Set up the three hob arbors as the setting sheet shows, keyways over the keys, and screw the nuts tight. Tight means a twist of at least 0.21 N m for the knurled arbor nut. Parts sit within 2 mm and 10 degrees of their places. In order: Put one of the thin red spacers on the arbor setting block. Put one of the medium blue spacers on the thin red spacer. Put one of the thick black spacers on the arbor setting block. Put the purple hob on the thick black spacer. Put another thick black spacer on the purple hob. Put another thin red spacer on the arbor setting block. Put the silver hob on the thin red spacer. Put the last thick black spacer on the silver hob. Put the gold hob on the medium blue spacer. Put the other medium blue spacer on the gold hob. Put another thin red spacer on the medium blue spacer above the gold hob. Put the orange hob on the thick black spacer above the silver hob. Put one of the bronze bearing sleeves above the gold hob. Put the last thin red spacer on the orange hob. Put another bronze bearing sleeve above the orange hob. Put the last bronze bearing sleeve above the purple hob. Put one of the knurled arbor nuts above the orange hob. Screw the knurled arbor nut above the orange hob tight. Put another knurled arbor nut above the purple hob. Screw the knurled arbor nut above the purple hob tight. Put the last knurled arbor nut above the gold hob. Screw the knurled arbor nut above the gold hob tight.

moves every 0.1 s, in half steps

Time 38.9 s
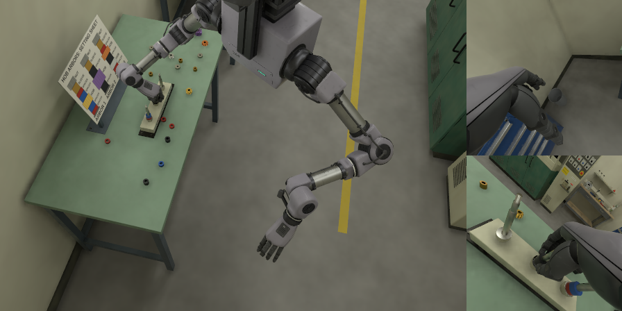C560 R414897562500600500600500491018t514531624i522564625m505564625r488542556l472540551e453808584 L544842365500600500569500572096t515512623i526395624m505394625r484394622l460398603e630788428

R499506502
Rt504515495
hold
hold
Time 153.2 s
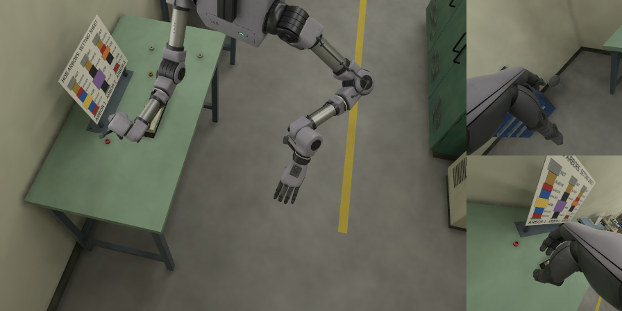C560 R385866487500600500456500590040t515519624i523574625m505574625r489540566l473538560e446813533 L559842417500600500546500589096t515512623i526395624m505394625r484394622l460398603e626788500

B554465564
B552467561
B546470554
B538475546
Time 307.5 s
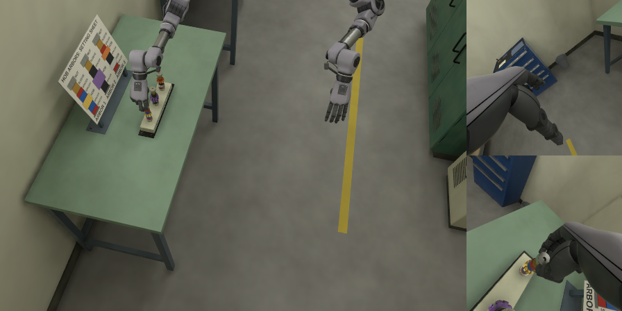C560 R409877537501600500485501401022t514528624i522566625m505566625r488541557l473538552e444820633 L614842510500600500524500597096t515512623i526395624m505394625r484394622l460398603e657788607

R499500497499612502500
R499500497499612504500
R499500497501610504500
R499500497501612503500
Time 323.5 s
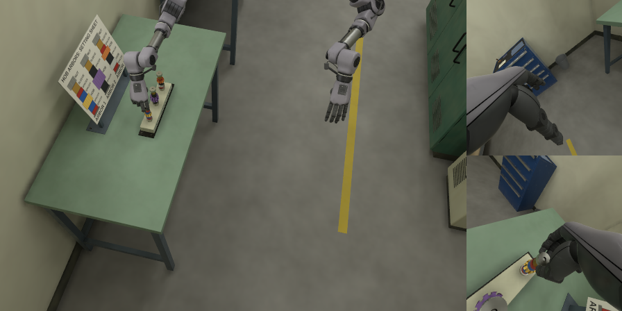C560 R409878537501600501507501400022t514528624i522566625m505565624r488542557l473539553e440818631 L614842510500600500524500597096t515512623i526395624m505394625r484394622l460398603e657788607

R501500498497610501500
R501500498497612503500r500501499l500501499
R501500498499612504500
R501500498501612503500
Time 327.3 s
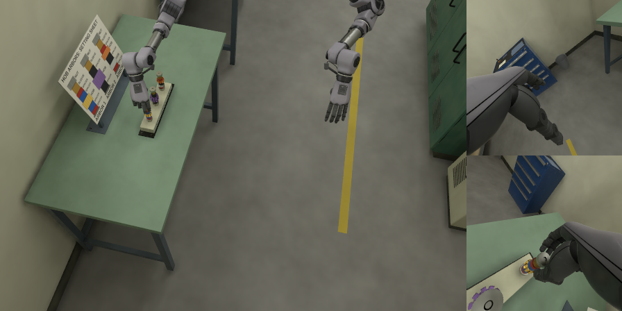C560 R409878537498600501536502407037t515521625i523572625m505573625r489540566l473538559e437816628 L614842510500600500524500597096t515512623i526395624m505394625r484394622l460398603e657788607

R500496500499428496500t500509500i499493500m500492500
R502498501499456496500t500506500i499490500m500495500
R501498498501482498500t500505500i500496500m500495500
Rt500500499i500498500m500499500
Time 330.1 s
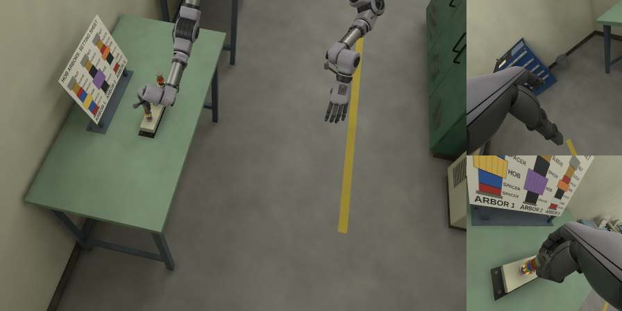C560 R409878537500600500450500587026t512526625i522567625m505567626r488542556l472539551e459803582 L614842510500600500524500597096t515512623i526395624m505394625r484394622l460398603e657788607

Rt501498500i500502500m500503500
Rt502494500i501506500m500506500r500500502l500500502
R500500500500490500500r500499505l500499504
R500500500500464500500t502497500r500500506l501498505
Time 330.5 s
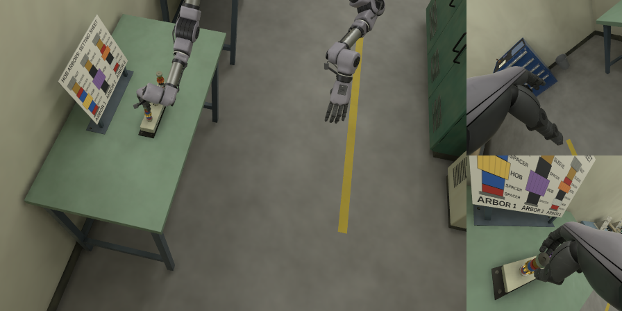C560 R409878537500600500446500584037t514520625i523572625m505572626r488541559l473539553e459804583 L614842510500600500524500597096t515512623i526395624m505394625r484394622l460398603e657788607

R500502500500434500500r500499506l500498505
R502504501500404500500r500499505l500499505
R502502501500394500500t501505500i500498500m500496500r500499504
R501500503499406502500t501506500i500496500m500494500
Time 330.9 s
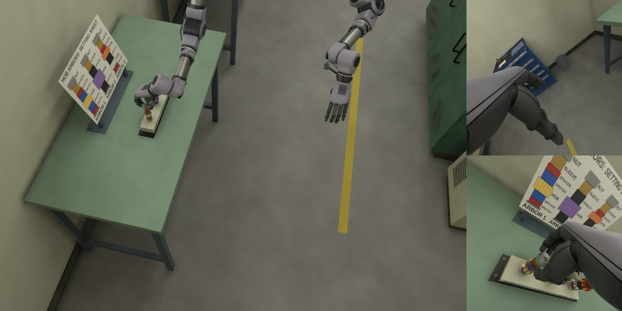C560 R409878537500600501406500533034t515523625i523572625m505571626r489540566l473537559e465817600 L614842510500600500524500597096t515512623i526395624m505394625r484394622l460398603e657788607

R500498500499432502500
R501498498498464499500t500505500i500496501m500494500
R501500498498490499500t500500499i500496501m500494500
Rt500499500i500495500m500497500
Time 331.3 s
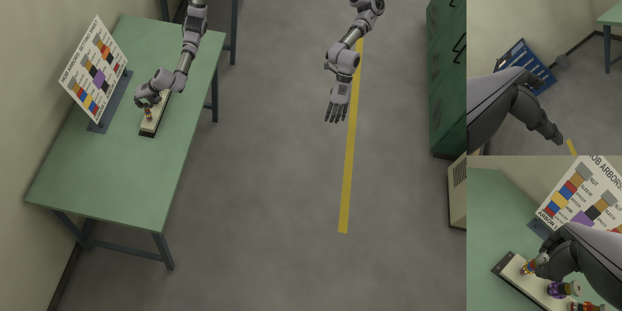C560 R409878537500600500401500510025t515525624i522567626m505565626r489540566l473537559e467821609 L614842510500600500524500597096t515512623i526395624m505394625r484394622l460398603e657788607

Ri499493499m500500499
Ri499493499
R502500501500504500500t501510498i500494499m500493498r500500499
R502500501500512500500t502522493i499489496m500487495r500500497l500500498
R502500501500522500500t503533487i499483493m500482493
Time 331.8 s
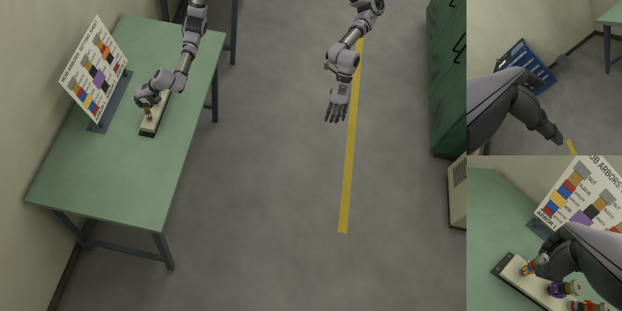C560 R409878537500600500401500514022t515526624i522564626m505564625r489540565l473537559e467821608 L614842510500600500524500597096t515512623i526395624m505394625r484394622l460398603e657788607

R502500501500534500500t503532487i499482493r500500497l500500497
R500500500500542500500t504532487i498481493m500482492r500500497
R502500501500542500500t506531488l500500498
R501500503501544498500t509532488i499482494r500500497l500500498
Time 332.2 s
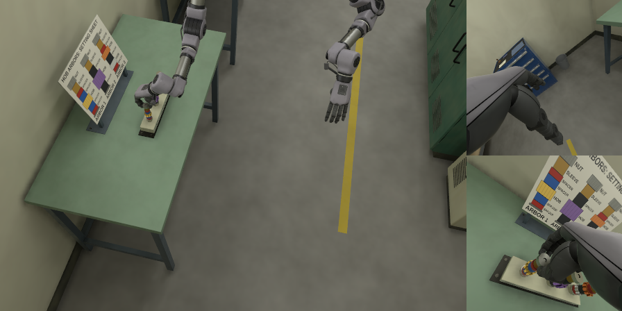C560 R408878536499600499408500539021t510528624i522563625m505564626r489540561l473537556e466817600 L614842510500600500524500597096t515512623i526395624m505394625r484394622l460398603e657788607

R503500503501544498500i499483494r500500497l500500498
R503500503501546498500
R503500503500544500500t512533487r500501497l500501498
R503500503502546501500
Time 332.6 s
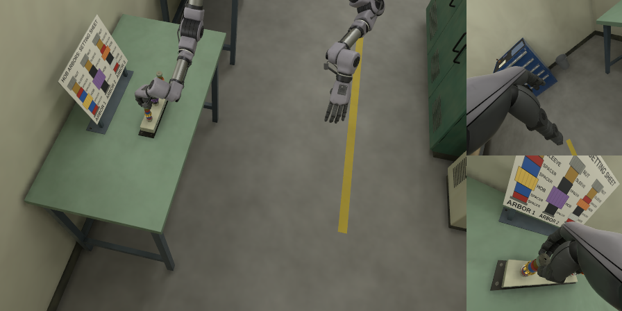C560 R408878536499600499424500565021t509527624i522563625m505564626r489540558l473537554e463812592 L614842510500600500524500597096t515512623i526395624m505394625r484394622l460398603e657788607

R504500501501546498500
R503500499501542498500t513533487r500501499l500501498
R501500498500534500500
R501500498500526500500t515533486i498482493r500502499
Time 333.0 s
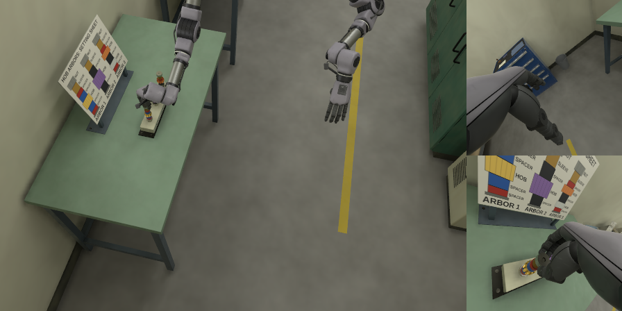C560 R408878537499600500445499583021t512527624i522563625m505563625r488542556l473539552e460805584 L614842510500600500524500597096t515512623i526395624m505394625r484394622l460398603e657788607

hold
Rt511533486l500501500
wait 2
Rt506521494i499489497m500489496
Rt501504499i500498499m500498499
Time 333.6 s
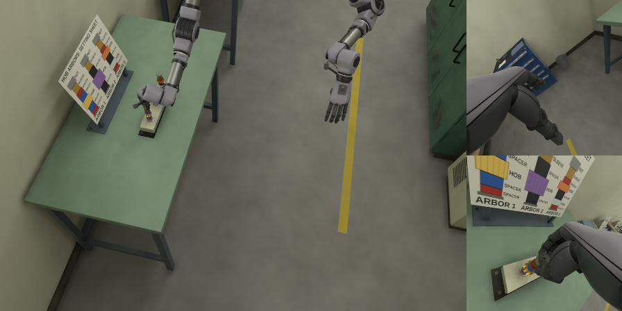C560 R408878537500600500449499586021t515527624i522563625m505563625r488543555l472540551e459804582 L614842510500600500524500597096t515512623i526395624m505394625r484394622l460398603e657788607

Rt500499500i500501500m500501500l500499500
hold
Rt501499500i500501500
Rm500500499
Rt501496500i500503500m500503500
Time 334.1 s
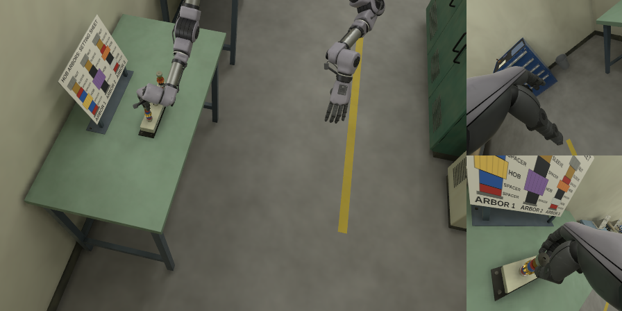C560 R409878537500600500450500586026t514525624i522567626m505566626r488543555l473539551e459804582 L614842510500600500524500597096t515512623i526395624m505394625r484394622l460398603e657788607

R500500500500498500500t501493499i501507499m500508499r500498504l500499503
R500500500500476500500t500495500i501508499m500509500r500499505l500499505
R500500500500448500500t500498500i500505500m500505500r500499505
R502502501500416500500i500501500r500499506l500499505
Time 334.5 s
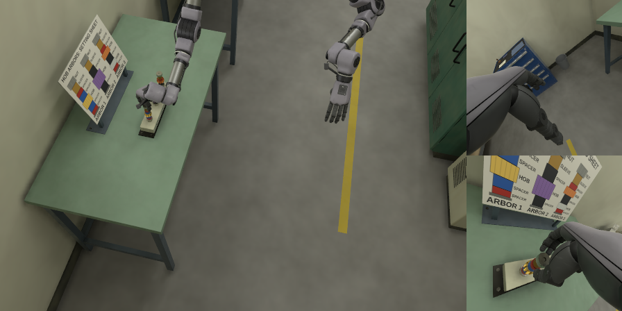C560 R409878537500600500435500576039t515519624i523574625m505574625r488542560l473538555e461808587 L614842510500600500524500597096t515512623i526395624m505394625r484394622l460398603e657788607

R500502500500396500500m500499500l500500504
R502502501500386500500t500501500i500499500r500499504
R502500501500382500500r500499502
R500498500498380499500
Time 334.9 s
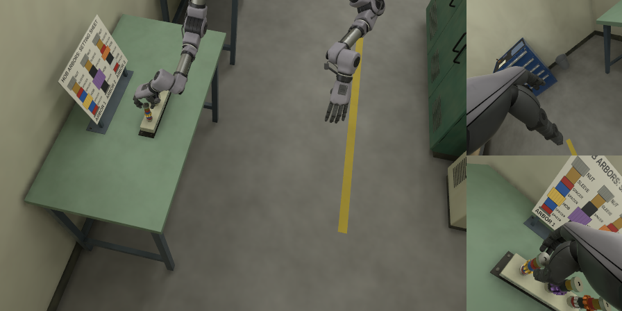C560 R409878537501600501400501507038t515520624i523573625m505573625r489540565l473538559e467821609 L614842510500600500524500597096t515512623i526395624m505394625r484394622l460398603e657788607

R500498500497384501500r500500501
R499500502497382501500
R499500502498380499500
R498498499498382499500
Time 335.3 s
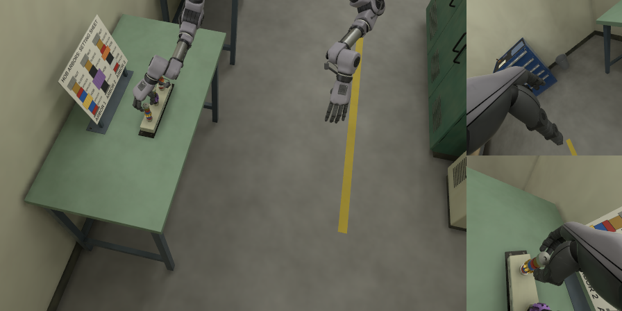C560 R409878537500600501428501430037t515521624i523573625m505573625r489540566l473538559e460824628 L614842510500600500524500597096t515512623i526395624m505394625r484394622l460398603e657788607

R499498497498382499500
R500500500499382497500
R500498500499386497500t500501500i500498500m500498500
R498494499499404497500t500504500i500495500m500495500
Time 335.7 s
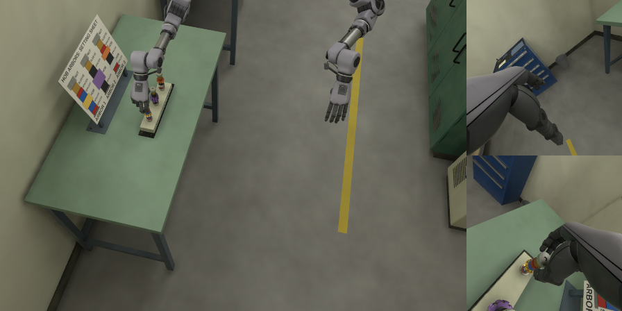C560 R409878537498600501505501400037t515521624i523573625m505573625r489540566l473538559e443819632 L614842510500600500524500597096t515512623i526395624m505394625r484394622l460398603e657788607

R500496500499428496500t500508500i499492500m500491500
R500498500499460496500t500510500i499493500m500495500
Rt500508500m500495500
Rt500499500i500499500m500499500
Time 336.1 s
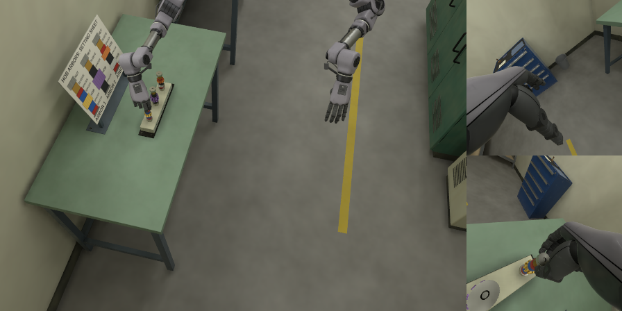C560 R409878537499600500538500408025t515527625i522566626m505566626r489540566l473538559e436816628 L614842510500600500524500597096t515512623i526395624m505394625r484394622l460398603e657788607

R499500497501504498500t500505498i500497499m500496498r500500499l500500499
R501500498500522500500t501511497i500494498m500493497r500500497l500500497
R500500500500546500500t501516496i499492498m500492497
R500500500500572500500r500500497
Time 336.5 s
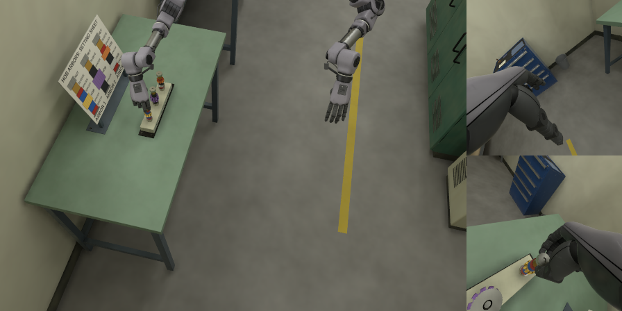C560 R409878537500600500523500403023t514527624i522564625m505565625r489540564l473538557e439817630 L614842510500600500524500597096t515512623i526395624m505394625r484394622l460398603e657788607

R499500497500594500500t502515496m500492497r500500497l500500498
R501500498499604502500t504515496i499492498l500500498
R498500499499604502500t507515496r500500497l500500498
R503500499499606502500t508515496r500501497l500500498
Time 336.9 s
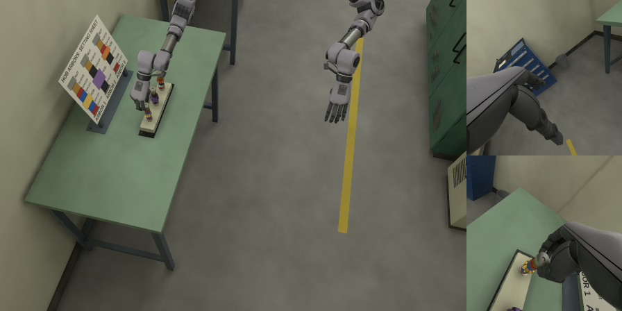C560 R409878537501600500456501410021t509528624i522565626m505563624r489540561l473538555e453823632 L614842510500600500524500597096t515512623i526395624m505394625r484394622l460398603e657788607

R503500499499606502500
R505502497499604502500t509515496m500495498r500501497l500501498
R503502497499604502500
R504500495500604500500
